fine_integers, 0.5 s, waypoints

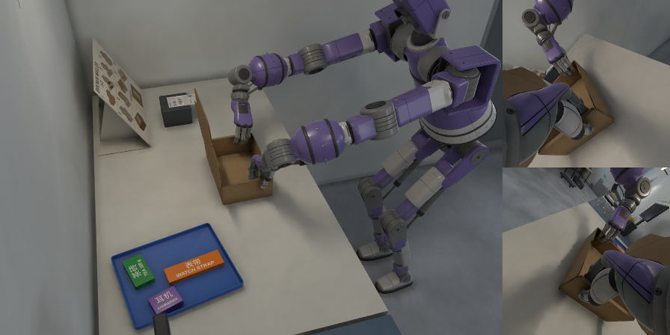R 680 -88 59, 18 -1 -98, 4 100 0, 7, tips 15 37 125, 21 59 126, 4 60 126, -12 60 122. L 681 158 59, 18 0 -98, -3 100 0, 7, tips 15 -35 124, 21 -57 126, 4 -58 125, -12 -58 122. Base. Camera 1015 1231 1063, -21 -74 -64, -96 27 0
68041,-8818,5948,520,29618,-59,726,1528,3680,12453,2120,5858,12582,429,5954,12578,-1207,6003,12231,68144,15809,5930,-436,29627,29,734,1518,-3535,12427,2071,-5724,12631,371,-5813,12520,-1204,-5850,12167,0,0,0

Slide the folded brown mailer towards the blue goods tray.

68092,-8941,5819,593,29640,-73,3241,1516,2197,12451,2067,7393,12487,424,7479,12481,-1210,7272,12134,68160,15851,5927,-444,29623,39,3241,1508,-2108,12427,2046,-7401,12531,371,-7324,12515,-1204,-7136,12165,1,2,0
